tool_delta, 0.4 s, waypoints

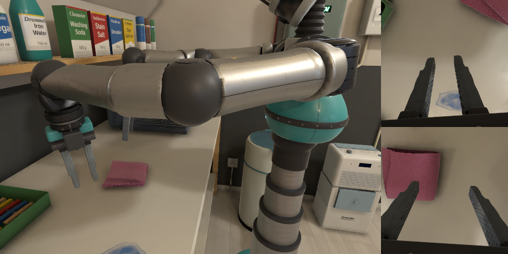R -201 271 674, -16 99 -1, -8 0 100, 76. L -236 290 433, 4 99 11, 83 -10 55, 28. Camera 391, 0 35 94, 100 -1 0

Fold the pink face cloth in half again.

R502586491500500500500 L539525521497505444496
